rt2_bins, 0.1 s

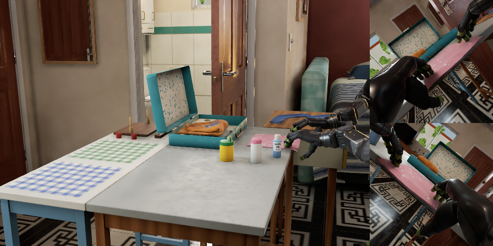R 363 -101 -6, 57 21 -80, 75 28 60, 86, tips 15 -8 124, 21 102 125, 4 84 125, -12 85 122, -28 85 110. L 365 68 -6, 55 -24 -80, -73 32 -60, 55, tips 15 -12 124, 21 -83 125, 4 -82 125, -13 -83 122, -27 -84 110. Base. Camera 239 1677 460, 34 -92 -22, -94 -34 -2

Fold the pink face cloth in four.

0 129 128 129 128 128 128 54 128 129 128 128 125 128 128 124 128 128 124 128 128 122 128 129 128 129 128 128 128 139 128 126 128 128 130 128 128 130 128 128 129 128 128 129 128 128 128 128
